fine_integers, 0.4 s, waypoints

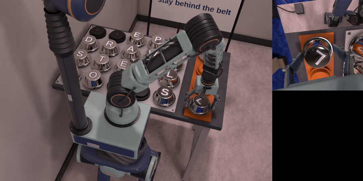R 285 -316 19, 0 -1 -100, -15 99 -1, 116. Base. Camera -604 -212 1127, 62 15 -77, 27 -96 3
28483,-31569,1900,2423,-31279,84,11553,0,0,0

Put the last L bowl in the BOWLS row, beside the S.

28482,-31580,3913,2425,-31277,87,10756,-21,0,0
